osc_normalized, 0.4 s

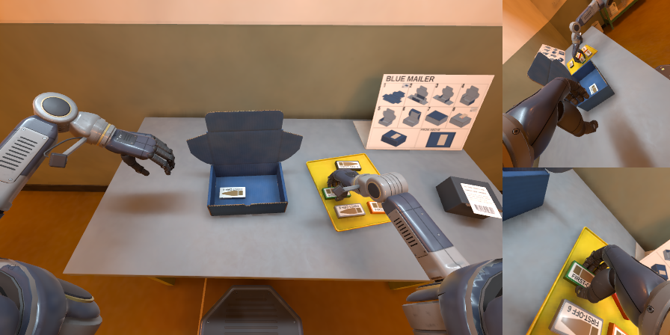R 479 -305 22, 0 0 -100, 99 16 0, 39, tips 16 18 124, 21 72 125, 4 72 125, -13 72 122, -28 69 109. L 438 268 203, 0 -14 -99, -2 99 -14, 51, tips 15 -14 124, 21 -80 125, 4 -81 125, -12 -81 122, -28 -83 109. Base. Head 0 53. Camera 108 0 655, 60 0 -80, 0 -100 0

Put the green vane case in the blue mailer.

[-0.001, 0.045, 0.285, 0.000, 0.000, 0.000, 0.50, -0.002, 0.006, -0.004, -0.003, -0.007, -0.002, 0.000, -0.006, -0.001, 0.005, -0.008, -0.003, 0.000, -0.011, 0.000, 0.000, 0.000, 0.000, 0.000, 0.000, 0.000, -0.08, 0.000, 0.000, 0.000, 0.000, 0.000, 0.000, 0.000, 0.000, 0.000, 0.000, 0.000, 0.000, 0.000, 0.000, 0.000, 0.000, 0.000, 0.000, 0.000, 0.000]
